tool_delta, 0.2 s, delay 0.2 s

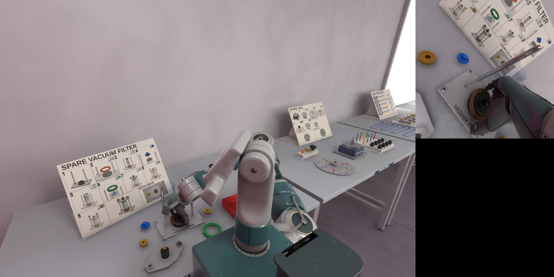R -126 626 696, 12 99 11, -72 1 70, 60, tips 15 -4 124, 15 98 126, 6 43 74, -10 41 66, -21 39 59. Base. Camera 657, -1 37 93, 100 2 0

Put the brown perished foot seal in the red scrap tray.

R500500502500500500487t500511500i500493500m500500499r500500500l500500500 B500500500
